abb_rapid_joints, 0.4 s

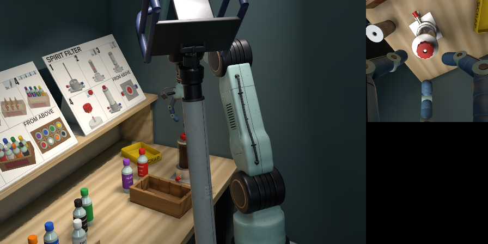R joints 9 11 86 2 73 18, 469 -71 241, -1 0 -100, 89 -46 -1, 54, tips 0 -40 146, 28 16 146, -28 16 146. Torso joints 230. Base. Camera -851 728 871, 79 -47 -38, -52 -86 -1
MoveAbsJ [9.0,11.4,86.3,1.6,73.1,17.8], vmax, fine, tool0;
g_MoveTo 53.9;
Set_thumb [0.0,-39.8,146.2];
Set_index [28.2,16.5,145.6];
Set_middle [-28.2,16.2,145.6];
Set_torso [230.0];
Set_base [0.0,0.0,0.0];

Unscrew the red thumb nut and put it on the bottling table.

MoveAbsJ [8.5,12.3,88.8,1.5,69.7,31.7], vmax, fine, tool0;
g_MoveTo 59.7;
Set_thumb [0.0,-37.8,146.2];
Set_index [33.2,19.5,146.6];
Set_middle [-33.2,19.2,146.6];
Set_base [-0.1,0.1,0.0];
